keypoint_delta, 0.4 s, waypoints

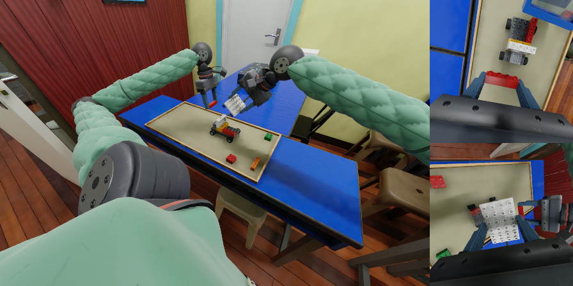R 87 270 518, -54 76 35, -64 -64 42, 63. L -17 338 647, 18 98 -12, -56 0 -83, 63. Camera 1219, 0 68 73, 100 0 0

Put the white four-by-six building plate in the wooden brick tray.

R500500500494493504506506496 L485553529473505526464506516
